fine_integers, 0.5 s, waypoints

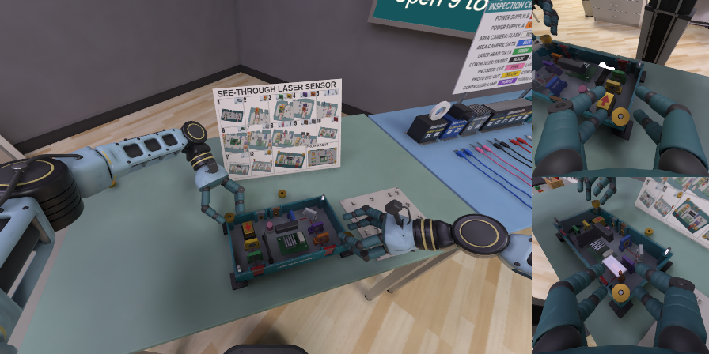R 380 -200 92, 36 73 -58, 90 -44 0, 39, tips 19 -28 131, 19 28 130, -19 27 131, -19 -27 131. L 431 93 92, -67 -47 -57, -57 82 0, 38, tips 19 27 131, 19 -27 131, -19 -27 131, -19 27 131. Base. Head 0 47. Camera 133 -1 550, 68 0 -73, 0 -100 0
38030,-19971,9197,-20575,-12811,-10625,3889,1857,-2755,13109,1857,2754,13045,-1857,2672,13088,-1857,-2678,13062,43110,9302,9222,6577,-21015,3412,3817,1875,2726,13144,1857,-2710,13102,-1857,-2690,13101,-1857,2695,13099,0,0,0,13,8198

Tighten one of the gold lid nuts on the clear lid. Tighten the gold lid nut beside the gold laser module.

37800,-19931,10794,-23653,-13803,-7240,3599,1857,-2617,13101,1857,2642,13145,-1857,2638,13079,-1857,-2592,13160,43345,9415,10856,6073,-24793,1918,3578,1875,2579,13148,1857,-2679,13055,-1857,-2643,13104,-1857,2617,13102,40,-50,-1,24,8201
